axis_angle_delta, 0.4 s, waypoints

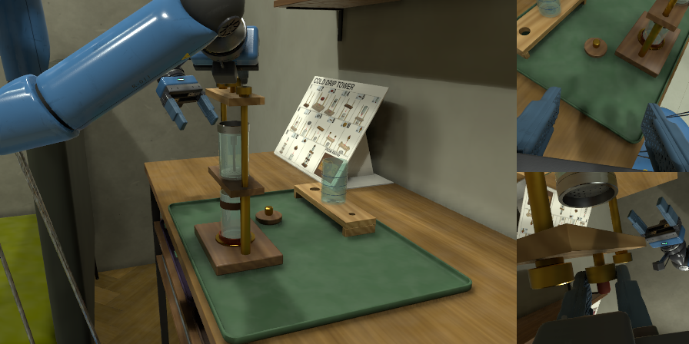R 425 -74 327, 35 84 -42, -92 39 0, 27. L 426 227 200, 30 -68 -67, -92 -40 0, 80. Base. Camera 213 -787 378, 32 90 -29, 94 -34 0

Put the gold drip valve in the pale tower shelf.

right position: -0.1 0.0 -1.0; gripper: 0.0
left position: 0.0 0.0 0.0
base: 0.0 0.0 0.0
